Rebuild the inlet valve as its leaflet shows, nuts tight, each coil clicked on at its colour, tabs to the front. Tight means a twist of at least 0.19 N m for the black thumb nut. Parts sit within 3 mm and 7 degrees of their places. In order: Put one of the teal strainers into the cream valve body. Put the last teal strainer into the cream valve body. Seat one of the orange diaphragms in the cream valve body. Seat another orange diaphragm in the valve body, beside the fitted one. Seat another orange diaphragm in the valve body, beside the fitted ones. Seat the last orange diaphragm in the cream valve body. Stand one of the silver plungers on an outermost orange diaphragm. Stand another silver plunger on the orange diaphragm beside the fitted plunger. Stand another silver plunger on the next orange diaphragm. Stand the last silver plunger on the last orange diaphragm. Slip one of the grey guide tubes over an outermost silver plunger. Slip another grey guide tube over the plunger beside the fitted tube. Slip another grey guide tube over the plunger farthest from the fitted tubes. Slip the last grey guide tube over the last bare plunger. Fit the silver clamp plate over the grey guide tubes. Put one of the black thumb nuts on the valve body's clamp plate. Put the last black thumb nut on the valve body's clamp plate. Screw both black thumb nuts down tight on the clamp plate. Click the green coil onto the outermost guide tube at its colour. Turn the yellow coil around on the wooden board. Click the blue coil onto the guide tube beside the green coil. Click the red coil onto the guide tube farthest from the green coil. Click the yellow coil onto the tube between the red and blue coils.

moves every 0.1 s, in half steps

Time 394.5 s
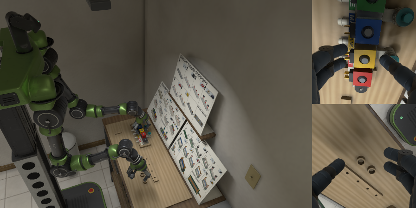C540 R483799441500600500404500528057t500463645i512537646m488537647e384769437 L482817548497600498592504538052t500534645i512466646m488464647e381764541

Li500495500m500496500
Li500501500m500503500
L494498500i500504500m500505500
L490496498
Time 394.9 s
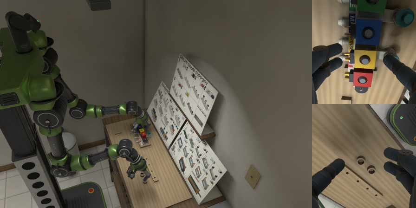C540 R483799441500600500404500528057t500463645i512537646m488537647e384769437 L482817548497600498592504538060t500537646i512461646m488461646e381764541

L490488498
L494474500
L498450502
L498432504
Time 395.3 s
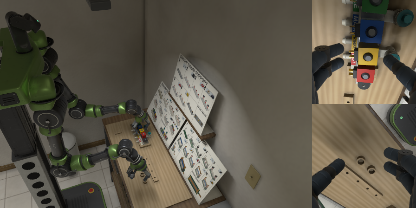C540 R483799441500600500404500528057t500463645i512537646m488537647e384769437 L481813548497600498592504538057t500537646i512463646m488463646e380764541

L486428510500498500500
L468436518500494500500
L442448533502490500500
L417458547502486500500
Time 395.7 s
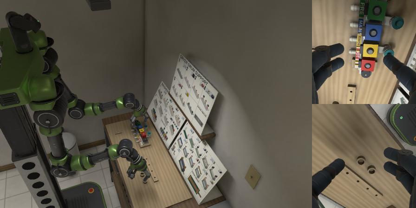C540 R483799441500600500404500528057t500463645i512537646m488537647e384769437 L477801551497600498591503541057t500537646i512463646m488463646e378765541

L399470557502484498500
L391478561500484498500
L389484563500482498500
L393490563502482498500
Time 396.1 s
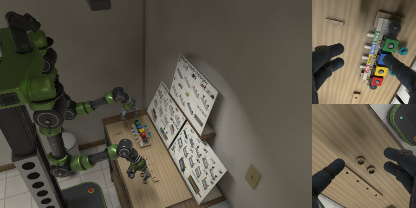C540 R483799441500600500404500528057t500463645i512537646m488537647e384769437 L459797561499600498587501550057t500537646i512463646m488463646e363768542

L405496555502484500500
L421504545502488500500
L448512527
L472518514
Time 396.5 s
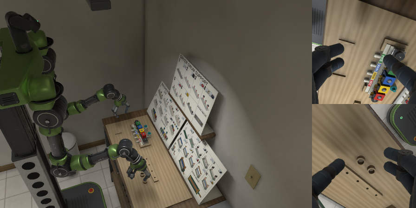C540 R483799441500600500404500528057t500463645i512537646m488537647e384769437 L445797569500600499583500556057t500537646i512463646m488463646e350769540

L490514504
hold
hold
hold
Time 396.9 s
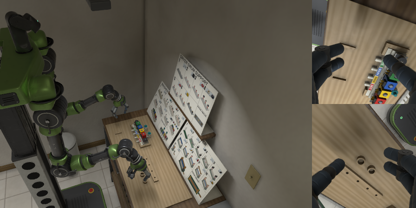C540 R483799441500600500404500528057t500463645i512537646m488537647e384769437 L443799570500600499582500557057t500537646i512463646m488463646e349769540

hold
hold
hold
L498500498
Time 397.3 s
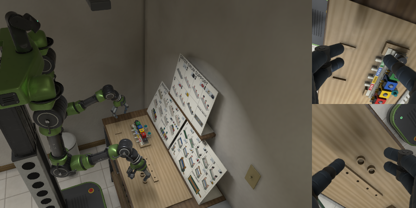C540 R483799441500600500404500528057t500463645i512537646m488537647e384769437 L443799570500600499582500557057t500537646i512463646m488463646e349769540

hold
hold
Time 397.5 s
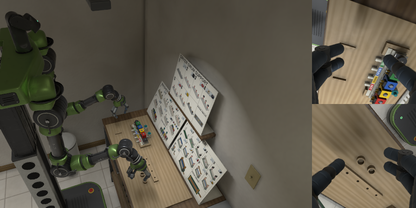C540 R483799441500600500404500528057t500463645i512537646m488537647e384769437 L443799570500600499582500557057t500537646i512463646m488463646e349769540

hold
hold
hold
hold
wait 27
done
